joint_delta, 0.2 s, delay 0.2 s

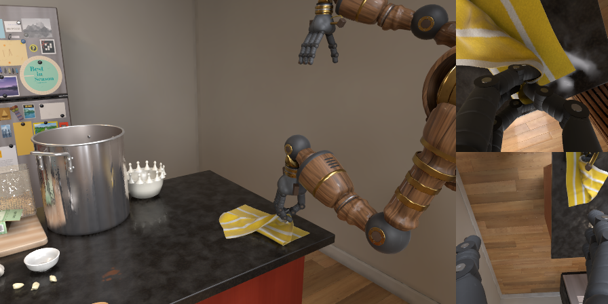R joints 111 -21 6 8 -116 -67, 666 14 1461, 0 0 -100, 0 100 0, 126, tips 0 -75 145, 23 74 147, 0 74 147, -23 74 147. L joints 14 7 104 9 -111 61, 534 265 989, 13 -3 -99, -52 -85 -5, 0, tips 0 -1 140, 23 1 142, 0 -17 148, -23 1 142. Torso joints 908. Camera -248 1030 1514, 79 -54 -28, -56 -83 0

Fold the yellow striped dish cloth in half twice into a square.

R501500498500501500500 L503590553632494676500t500490494i500501499m500518493r500500500
